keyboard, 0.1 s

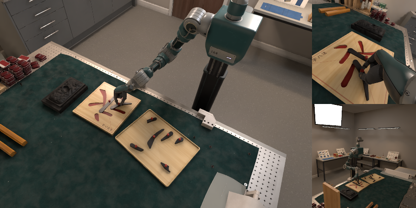R -159 972 764, -15 93 -35, -94 -2 35, 2, tips 15 34 124, 16 57 126, 6 45 64, -10 42 58, -22 41 52. Base. Camera 1811, 5 78 62, 100 -7 0

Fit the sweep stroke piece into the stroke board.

> f1 x2 thumb 0 -4 1 index -1 3 1
